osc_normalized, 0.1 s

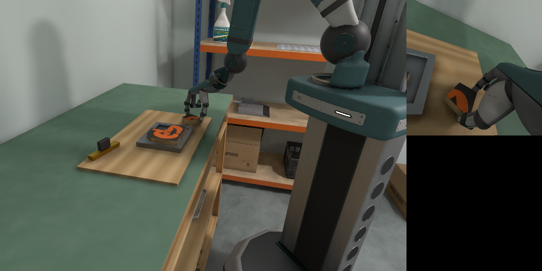R 304 -335 34, 19 6 -98, 30 -95 0, 30, tips 16 16 124, 16 78 125, 6 43 66. Base. Camera 741 448 378, -47 -77 -42, -86 50 5

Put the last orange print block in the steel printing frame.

[0.004, 0.001, 0.001, -0.040, 0.075, 0.137, 0.69, 0.000, 0.000, 0.000, 0.000, 0.000, 0.000, 0.000, 0.000, 0.000, 0.000, 0.000, 0.000]
